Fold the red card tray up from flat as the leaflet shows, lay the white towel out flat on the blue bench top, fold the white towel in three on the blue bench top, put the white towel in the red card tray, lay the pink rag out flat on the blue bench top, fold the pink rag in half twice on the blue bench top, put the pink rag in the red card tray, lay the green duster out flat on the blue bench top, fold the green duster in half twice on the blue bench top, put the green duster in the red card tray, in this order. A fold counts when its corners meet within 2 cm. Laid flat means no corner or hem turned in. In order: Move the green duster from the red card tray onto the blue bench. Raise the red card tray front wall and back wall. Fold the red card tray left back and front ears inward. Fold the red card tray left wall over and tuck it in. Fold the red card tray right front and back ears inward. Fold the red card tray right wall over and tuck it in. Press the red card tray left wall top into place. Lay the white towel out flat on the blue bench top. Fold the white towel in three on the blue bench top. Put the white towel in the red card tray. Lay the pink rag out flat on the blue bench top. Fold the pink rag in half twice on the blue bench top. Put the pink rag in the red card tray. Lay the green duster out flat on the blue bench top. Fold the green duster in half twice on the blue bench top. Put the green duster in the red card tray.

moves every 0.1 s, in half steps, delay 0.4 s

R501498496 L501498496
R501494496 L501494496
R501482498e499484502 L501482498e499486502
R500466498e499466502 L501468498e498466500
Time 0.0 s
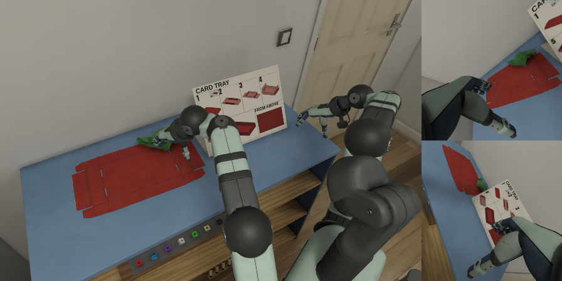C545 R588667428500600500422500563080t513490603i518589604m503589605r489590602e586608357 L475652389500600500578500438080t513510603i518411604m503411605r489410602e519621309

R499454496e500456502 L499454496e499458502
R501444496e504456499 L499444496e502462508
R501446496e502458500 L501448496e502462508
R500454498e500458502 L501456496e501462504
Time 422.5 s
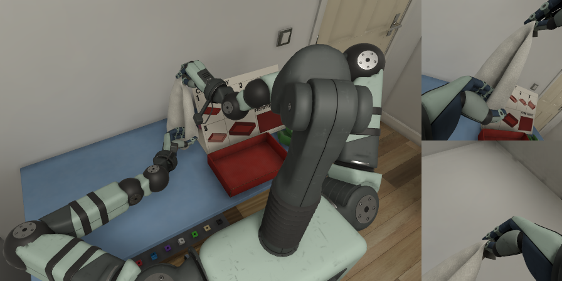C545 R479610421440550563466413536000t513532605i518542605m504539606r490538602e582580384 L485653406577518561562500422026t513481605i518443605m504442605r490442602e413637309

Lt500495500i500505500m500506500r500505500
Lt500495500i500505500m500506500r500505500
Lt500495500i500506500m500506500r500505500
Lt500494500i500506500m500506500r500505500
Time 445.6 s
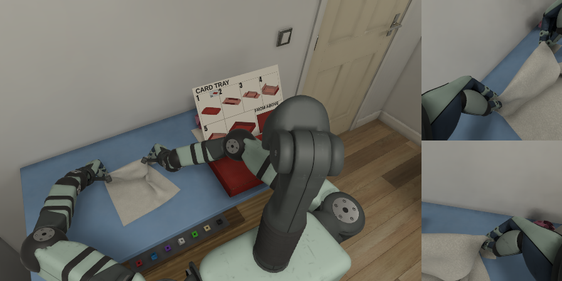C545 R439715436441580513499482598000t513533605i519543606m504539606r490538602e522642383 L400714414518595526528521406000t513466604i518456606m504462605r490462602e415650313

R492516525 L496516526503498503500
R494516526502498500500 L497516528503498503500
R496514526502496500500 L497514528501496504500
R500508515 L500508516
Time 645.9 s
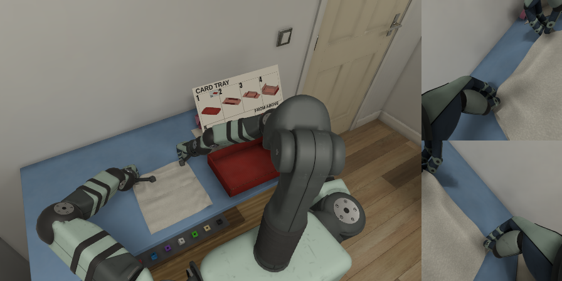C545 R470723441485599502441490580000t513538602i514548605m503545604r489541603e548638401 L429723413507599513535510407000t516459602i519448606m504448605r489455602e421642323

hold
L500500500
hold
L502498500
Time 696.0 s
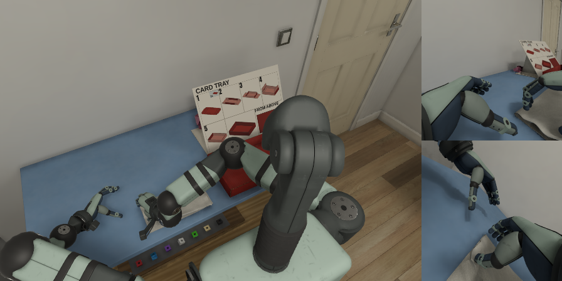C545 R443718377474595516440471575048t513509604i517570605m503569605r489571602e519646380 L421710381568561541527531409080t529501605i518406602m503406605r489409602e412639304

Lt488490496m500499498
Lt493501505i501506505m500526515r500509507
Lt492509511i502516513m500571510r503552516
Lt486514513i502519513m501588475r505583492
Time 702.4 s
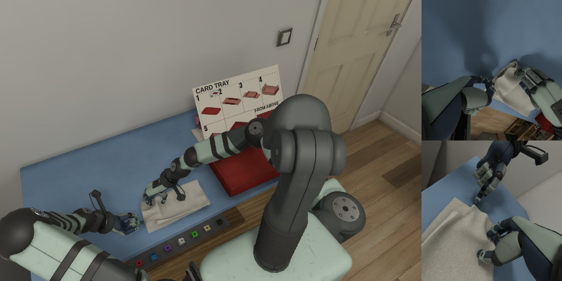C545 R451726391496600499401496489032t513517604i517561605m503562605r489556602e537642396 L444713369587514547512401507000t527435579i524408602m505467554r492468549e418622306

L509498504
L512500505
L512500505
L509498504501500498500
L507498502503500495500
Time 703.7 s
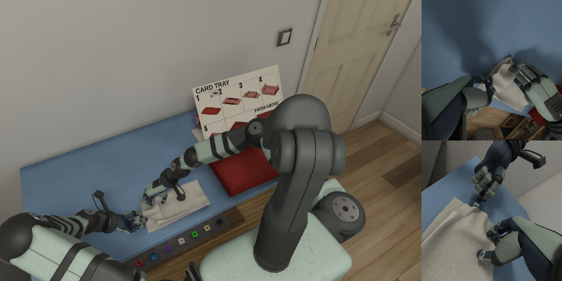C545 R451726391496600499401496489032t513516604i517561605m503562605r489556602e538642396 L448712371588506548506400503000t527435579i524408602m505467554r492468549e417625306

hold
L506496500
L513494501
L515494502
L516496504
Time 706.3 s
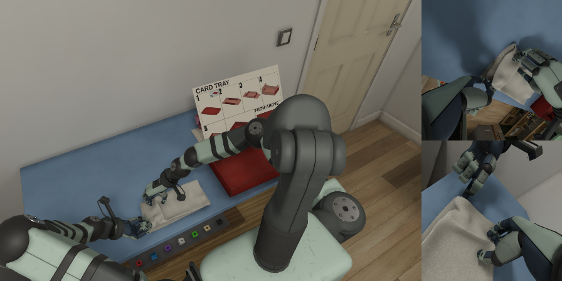C545 R451726391496600499401496489032t513517604i517561605m503562605r489556602e538642396 L454712366588505548505400503000t527435579i524408602m505467554r492468549e417623304

L513502509
L513500509
L512498505
L513498503
L513498503
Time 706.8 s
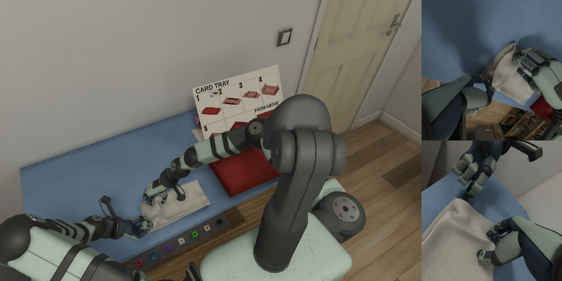C545 R451726391496600499401496489032t513517604i517561605m503562605r489556602e538642396 L455713367588505548505400503000t527435579i524408602m505467554r492468549e417624306

L513498503
L510498500
L507498494
L506498490e503498503
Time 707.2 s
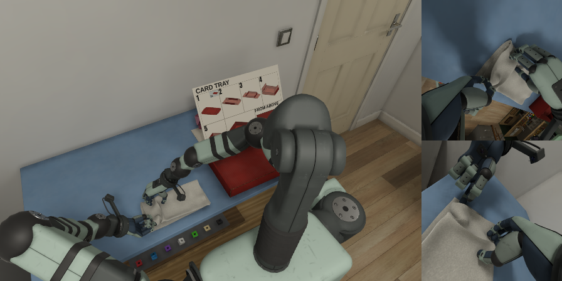C545 R451726391496600499401496489032t513517604i517561605m503562605r489556602e538642396 L457713368588505548505400503000t527435579i524408602m505467554r492468549e417624307

L506498490
L504500493
hold
hold
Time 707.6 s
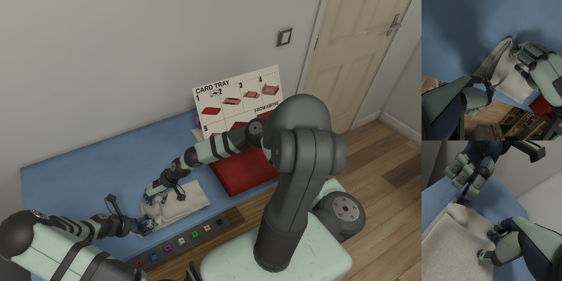C545 R451726391496600499401496489032t513517604i517561605m503562605r489556602e538642396 L458713368588505548505400503000t527435579i524408602m505467554r492468549e418623307

hold
L497498497
L490498492
L487500491
L490502492
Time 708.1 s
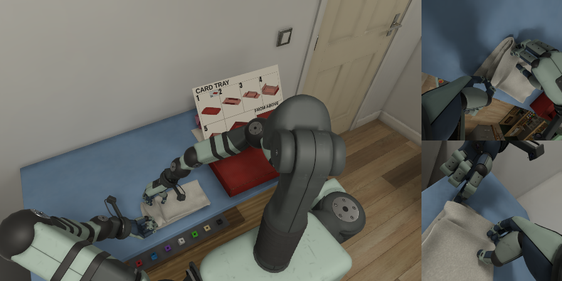C545 R451726391496600499401496489032t513517604i517560605m503562605r489556602e538642396 L459713367588505548505400503000t527435579i524408602m505467554r492468549e418623307

L490500492
L489500490
L490498492
L490498494
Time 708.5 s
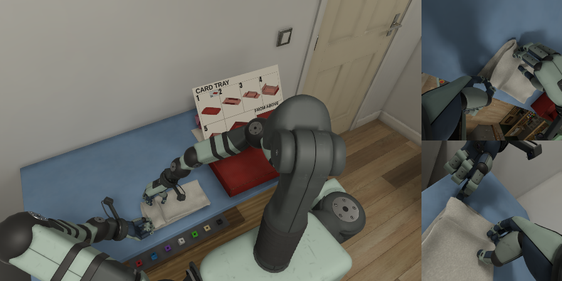C545 R451726391496600499401496489032t513517604i517560605m503562605r489556602e538642396 L456713365588505548505400503000t527435579i524408602m505467554r492468549e417623306

hold
hold
hold
hold
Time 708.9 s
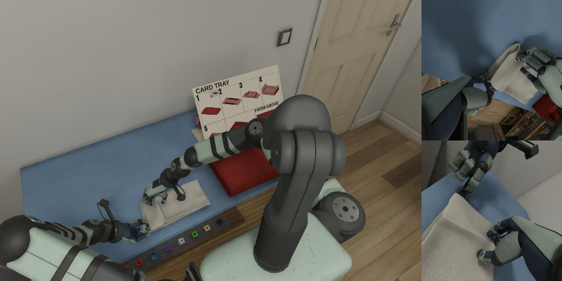C545 R451726391496600499401496489032t513517604i517560605m503562605r489556602e538642396 L453713364588505548505400503000t527435579i524408602m505467554r492468549e417623304

L497496503i501500500
L491496504
L488496501
L489498497
L488498495i499500500
L488500493
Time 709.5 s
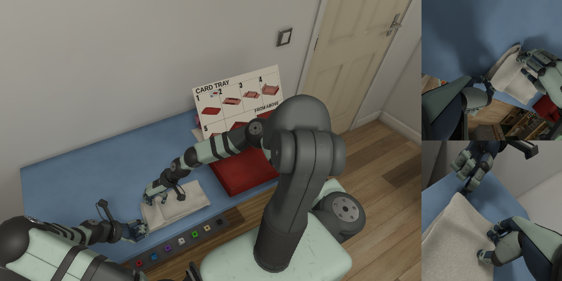C545 R451726391496600499401496489032t513517604i517560605m503562605r489556602e538642396 L452713364588505548505400503000t527435579i524408602m505467554r492468549e417623304

L486498493
L483494492
L481494490
L478494487
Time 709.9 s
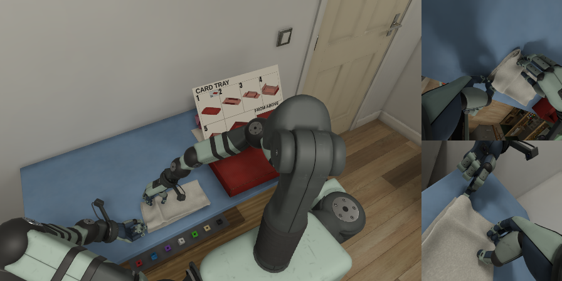C545 R451726391496600499401496489032t513517604i517560605m503562605r489556602e538642396 L449713364588505548505400503000t527435579i524408602m505467554r492468549e416623302

L461480485
L448468482
L464476486
hold
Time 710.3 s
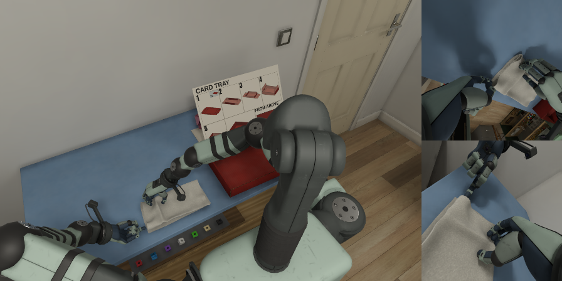C545 R451726391496600499401496489032t513517604i517560605m503562605r489556602e538642396 L444712362588505548505400503000t527435579i524408602m505467554r492468549e415623300

hold
hold
hold
hold
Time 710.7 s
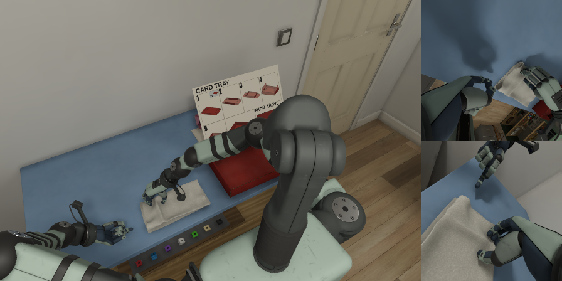C545 R451726391496600500401496489032t512516604i517560605m503562605r489556602e538642396 L436708359588505548505400503000t527435579i524408602m505467554r492468549e415621295

L515490511503500497500
L528482520506500492500
L534480522506500490500
L535480524504500491500
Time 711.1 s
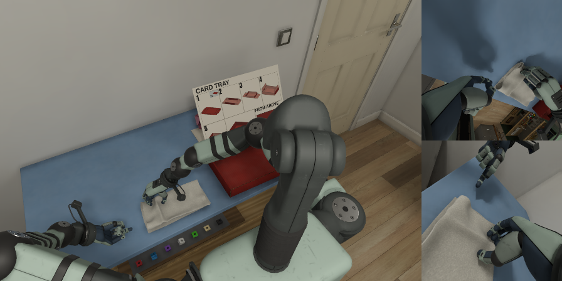C545 R451726391496600499401496489032t513517604i517560605m503562605r489556602e538642396 L436708359588505548505400503000t527435579i524408602m505467554r492468549e415622296

L539488525502500493500
L545498524
L547500523
L547500521
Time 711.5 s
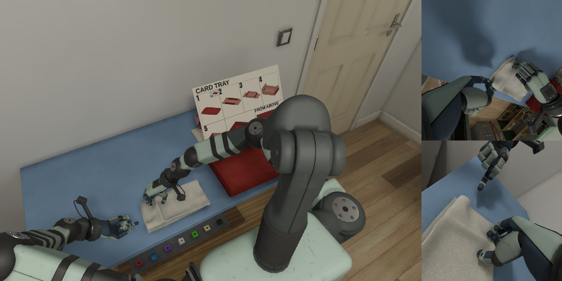C545 R451726391496600499401496489032t513517604i517560605m503562605r489556602e538642396 L442703364588498548498400499000t527435579i524408602m505467554r492468549e415623296

L532508511
L513518501
L505522497
L505520495
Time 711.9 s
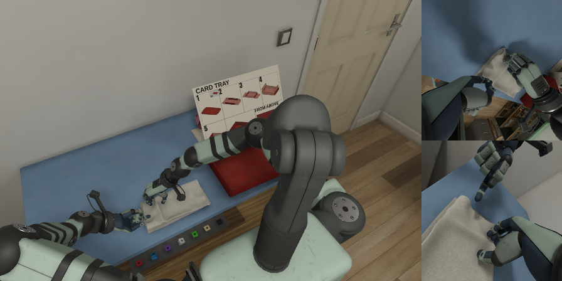C545 R451726391496600499401496489032t513517604i517560605m503562605r489556602e538642396 L452703369588496548497400499000t527435579i524408602m505467554r492468549e416623301

L507516494
L507514494
L506514492
L506514492
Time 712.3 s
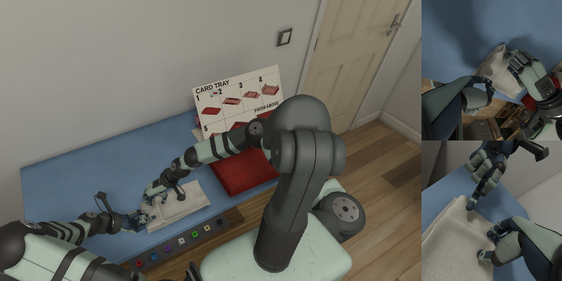C545 R451726391496600499401496489032t513516604i517560605m503562605r489556602e538642396 L453708369588496548497400499000t527435579i524408602m505467554r492468549e415626303

L506514492
L506514492
hold
hold
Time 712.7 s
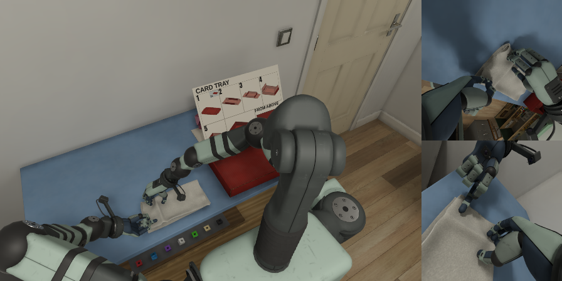C545 R451726391496600499401496489032t513516604i517560605m503562605r489556602e538642396 L454711368588496548497400499000t527435579i524408602m505467554r492468549e415628304

L504498499
hold
hold
hold
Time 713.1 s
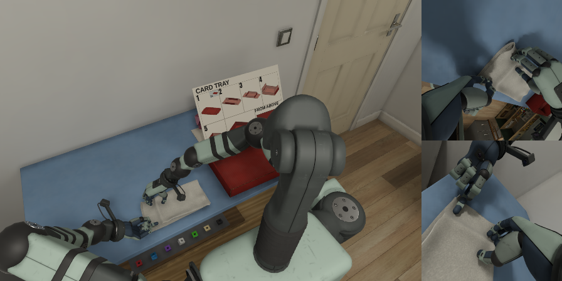C545 R451726391496600499401496489032t513516604i517560605m503562605r489556602e538642396 L455713367588496548497400499000t527435579i524408602m505467554r492468549e415629304

R506484499 L498482499
R508466500e509486504 L493464496
R508458500t500498501i500503501m500502501r500508500 L492460494
R514462499500502500500t500495500i500507500m500506500r500512500 L494466493500502502500
R525466500500512500500t500493500i500509500m500508500r500513500 L495474495505508511500
R536474503500524500500 L494482500507514521500
R543478506500530500500 L495486503510518524500
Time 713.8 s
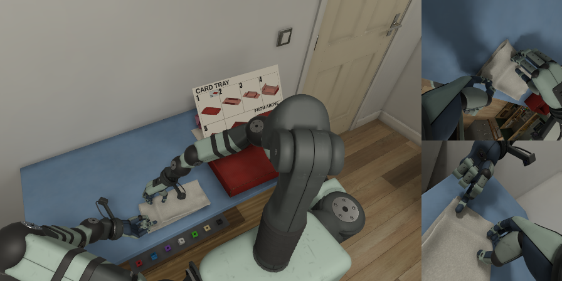C545 R451722391496600499401496489032t513516604i517560605m503561605r489556602e540638397 L453709367588497548497400499000t527435579i524408602m505467554r492468549e415625301

R549480506500530500500 L497490503510520524500
R550482504500530500500 L497492503510520524500
R549482504500530500500 L497492503510518524500
R548482502500530500500e531484507 L497492503510518524500
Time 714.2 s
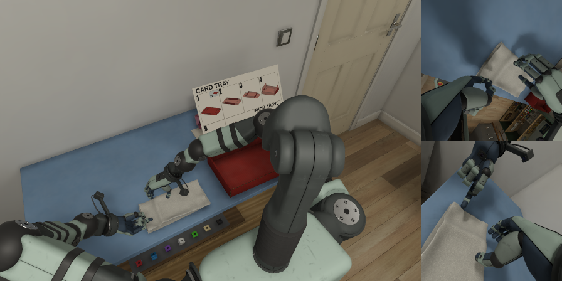C545 R457715392496600500400496501047t512510604i517569605m503569605r489569602e546632399 L452704366591504541507400494000t527435579i524408602m505467554r492468549e419618302

R550480502500530500500 L497492503508520525500
R550484502500530500500 L497492503508520525500
R548488502500530500500 L499492502510518524500
R547494498500528500500 L499490502510518524500
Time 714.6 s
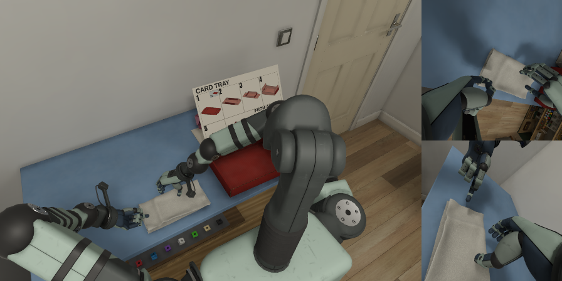C545 R467711393496600501403496524048t512509604i517570605m503570605r489570602e554628400 L450703366594518528523404485000t527435579i524408602m505467554r492468549e424611306

R545498499500526498500 L499488502510518524500
R543502499501528498500 L499488502510520524500
R539504499502528500500 L499492502508520525500e536478522
R536506497500526500500 L497492503510518524500
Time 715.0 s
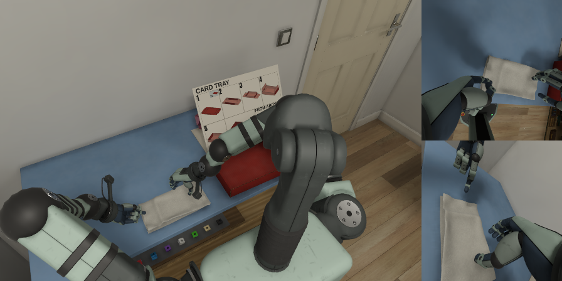C545 R478708394496600501411496546048t512509604i517570605m503570605r489570602e558623400 L449702367592534517538411473000t527435579i524408602m505467554r492468549e430605309

R534506498500526500500 L497492503510518524500
R536508497500528500500 L499492502510518524500
R536508495500526498500e484502496 L499492502510518524500
R522504497500516500500 L499492502510518524500
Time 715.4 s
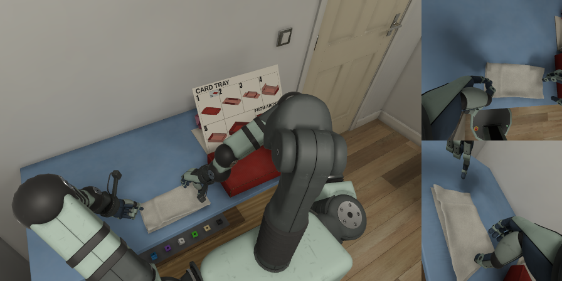C545 R487709394497600503422496563048t512509604i517570605m503570605r489570602e557621399 L448701367586550506548422461000t527435579i524408602m505467554r492468549e437600313

R510502498 L502494500508520525500
R504500499 L506498500508520525500
L509502502510518524500
L511504503510518524500
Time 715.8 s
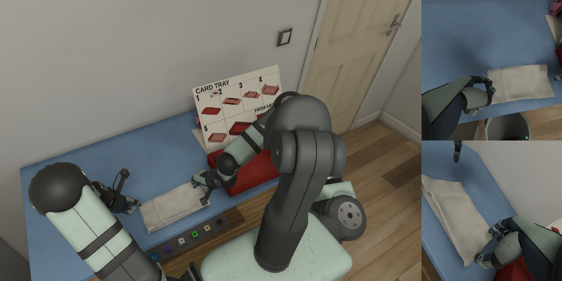C545 R494711393498600503436497577048t513509604i517570605m503570605r489570602e554620397 L447700368576565500555435448000t527435579i524408602m505467554r492468549e444596314

L513506503510520524500
L513506503510520524500
L513506503510518524500
L513508501510518524500
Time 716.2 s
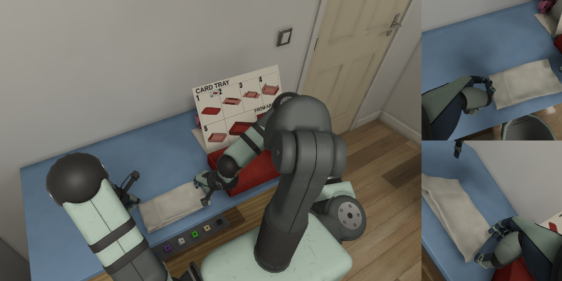C545 R494711393497600503437496577048t513509604i517570605m503570605r489570602e554620397 L447700368562578495558450435000t527435579i524408602m505467554r492468549e452593317

L512508499510520524500
L513506501511520526500
L513506501511518526500
L513508501510518524500
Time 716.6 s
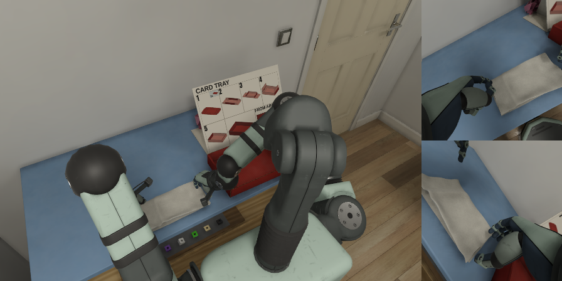C545 R494711393497600503437496577048t513509604i517570605m503570605r489570602e554620397 L449702369545589493555466424000t527435579i524408602m505467554r492468549e458591320

L511508503510520524500
L511510503508520525500
L513510501510518524500
L514510499510518524500
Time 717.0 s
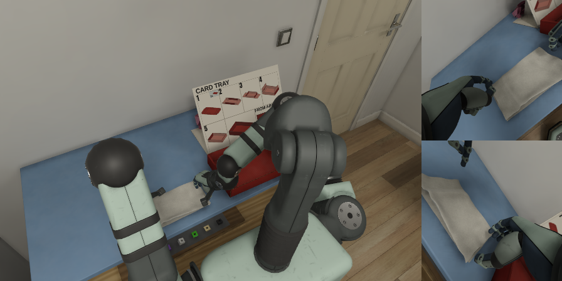C545 R494711393497600503437496577048t512509604i517570605m503570605r489570602e554620397 L451704370526596495548483414000t527435579i524408602m505467554r492468549e465591324

L514508497510518522500e515510519
L508504498506512515500
hold
hold
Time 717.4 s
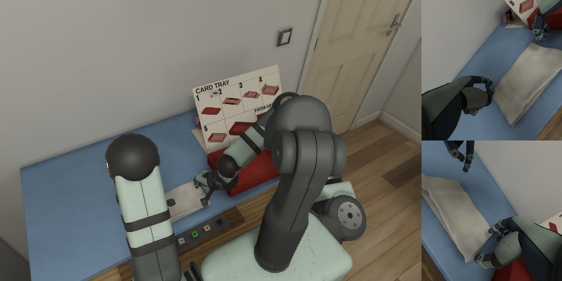C545 R494711393497600503437496577048t513509604i517570605m503570605r489570602e554620397 L452707371507600500537497407000t527435579i524408602m505467554r492468549e471593328

hold
hold
hold
Lt500505507m500500504r500500501
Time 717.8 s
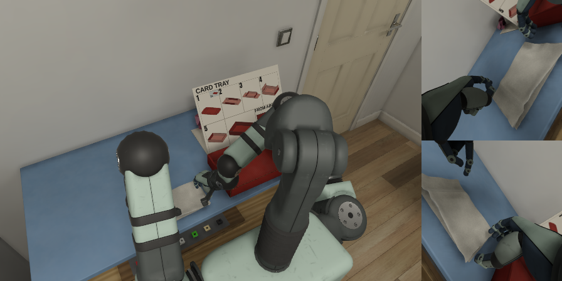C545 R494711393497600503437496577048t513509604i517570605m503570605r489570602e554620398 L453708371498600503530503405000t527435579i524408602m505467554r492468549e472594329

Lt498523520i497501501m500500520r500503512
Lt492554527i495502502m499478545r499492538
Lt489564519i494503502m499450547r498461552
Lt487556505r498445541
Lm500466509r499448517
Lm500482499
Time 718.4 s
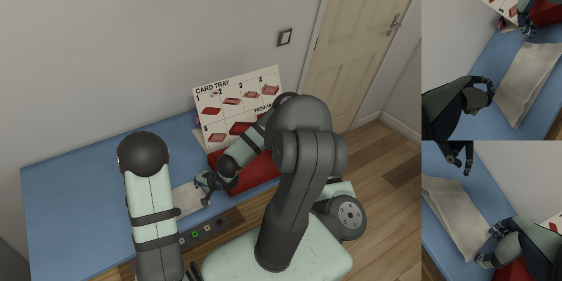C545 R494711393497600503437496577048t512509604i517570605m503570605r489570602e554620398 L453708371499600503530503405000t527446592i522408602m505468565r492471556e472594329

Lm500490499r500487498
hold
hold
hold
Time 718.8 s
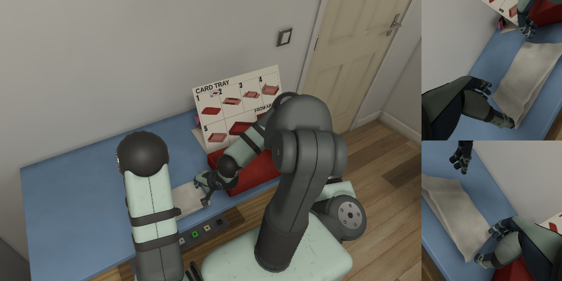C545 R494711393497600503437496577048t513509604i517570605m503570605r489570602e554620398 L453708371499600503530503405080t514507604i517411604m504419606r490418604e472594329

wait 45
R496510509500504500500 L494516508500496500500t500498501i500502501m500502500r500503500
R493522520500506498500t500499500i500501500m500501500r500501500 L485532516500494500500
R489528523500506498500t500495500i500505500m500505500r500505500 L480536519500492500500e466534527
R487528522500508500500t500499500i500501500m500501500r500501500 L479534522500492500500t500498501i500502501m500502500r500501500e455532519
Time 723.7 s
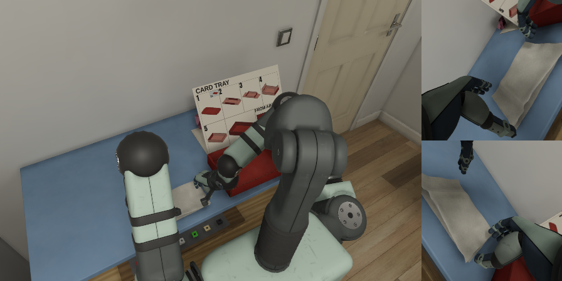C545 R494711393497600503437496577048t512509604i517570605m503570605r489570602e554620398 L453708371499600503530503405080t513510603i517411604m504411605r490410602e472594329

R486524520500508500500t500496500i500503500m500504500r500503500 L480534519500492500500
R490524517500506500500t500495500i500505500m500505500r500505500 L484534517500492500500
R497520511500504500500t500491500i500509500m500509500r500509500 L492528508
R501518504t500489500i500509501m500511500r500510500 L500522502
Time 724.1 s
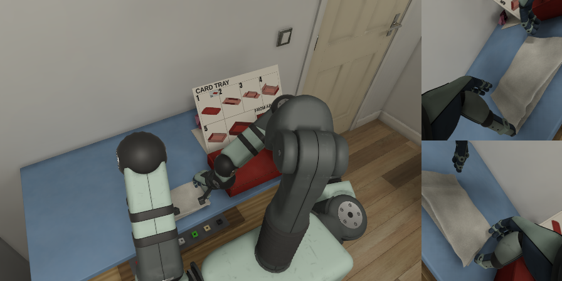C545 R492716398498600502440497580053t512507604i517572605m503572605r489573602e552625399 L450714375499600502534503406080t513508604i517413605m504412605r490413603e466600335

R502518500t500491500i500508500m500509500r500509500 L502520500
R503520497i500505500 L500518498
R501520496t500498500 L500520498
R500520498 L500520498
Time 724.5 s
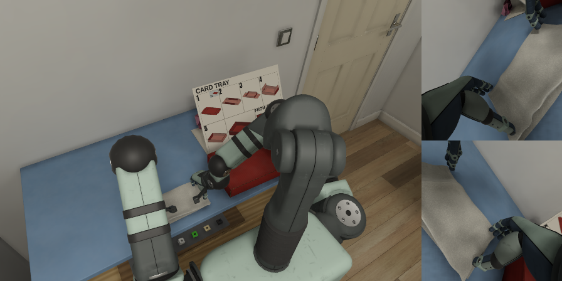C545 R490721401499600502443498582066t512500604i517579605m503579605r489579602e550629399 L447721378499600502538502408080t513507604i517415606m504414605r490413603e464606339

R501512498 L500512498
R503506497 L501506496
Rr501500500 Lt500496501m500502500r500502500
Rm501500500 Lt500491502i500502501m500503500r500506500
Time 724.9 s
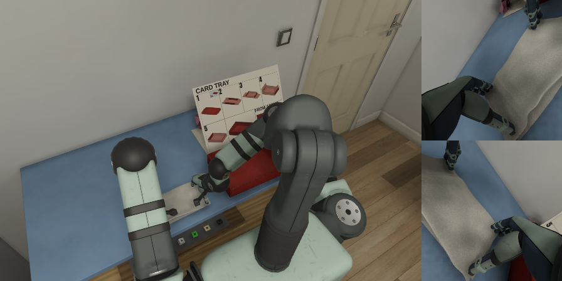C545 R490726401499600502443497582080t512493604i517586605m503586605r489586602e549632400 L447726378499600502538502408080t513507604i517415606m504414605r490413603e463610342

Rt501501500 Lt500487502i500505501m500505500
Lt500489502r500505500
Rm501501501 Lt500491502r500503500
Lt500494501i500501500r500503500
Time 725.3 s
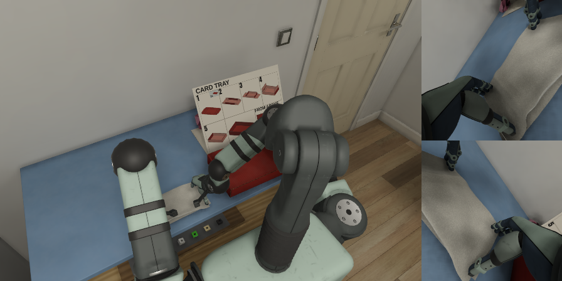C545 R490726401499600502443497582080t512492604i517586605m503586605r490586602e549632400 L447726378499600502538502408080t513508604i517415606m504414605r490414603e463610342

Lt500495501
Lt500497500i500499499
Rt501502501 Lt500498500
R500508498t500504501i500498500m500497500r499497500
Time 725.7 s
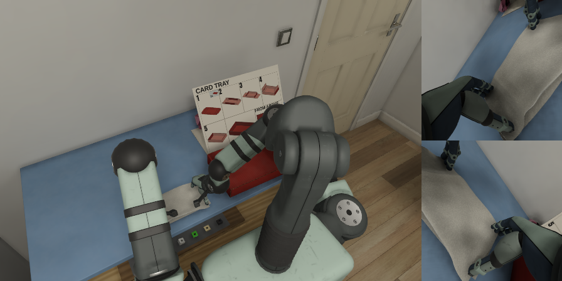C545 R491726401499600502443497582080t512492604i517586605m504586605r490586602e549632400 L447726378499600502538502408073t512505605i517419606m504418605r490421602e463610342

Rt500508502m500499500r499495500 Lt500498501i500499500m500499501r500498500
Rt501518502i500494501m500497500 Lt500499500i500498500m500498500r500496500
Rt501527502i500489502m500494500r500497500 Lr500495500
Rt501528501i500488502m500493500 L500506498t500496500i500502500m500502500r500499500
Rt502524500i500490502m500493501r500498500 Lt500491502i500505501m500503500r500504500
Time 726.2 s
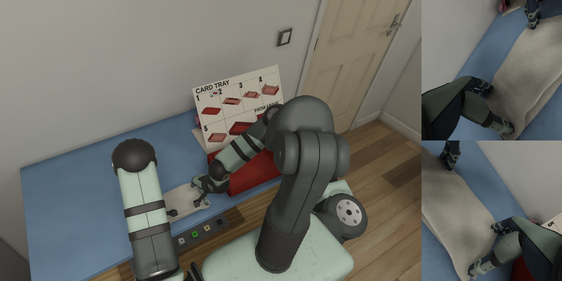C545 R490726401498600502443497582080t512492604i517585606m504585605r490585602e549632400 L447726378499600502538502408075t512506604i517418606m504418605r490422602e463610342

Rt502519498i500493500m500495500r500497500 Lt501481502i500510501m500507500r500506500
Ri500493499m500493500r500495500 Lt501473501i500513501m500509500
Rt501507498i500495498 L500506498
Rt500495500i500501499m500498500r500499500 Lt501478499i500509500m500505500r500503500
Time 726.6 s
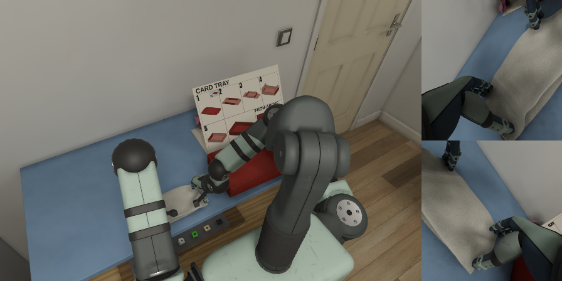C545 R490726401499600502443498582056t511508606i517575607m504580605r489581602e549632400 L447726378499600502538502408075t512506604i517418606m504418605r490418603e463610342

Rt500483501i500507499m500503500r500501500 Lt502484498i500506499m500505500r500505500
R502508500t500480500i500508499m500504500r500502500 Lt501492498m500505499r500508500
Rt500479500i500507499m500504500 Lt501491498i500509498m500512500r500510500
Rt500480499i500503500m500503500 Lt501497499i500506499m500510500r500511500
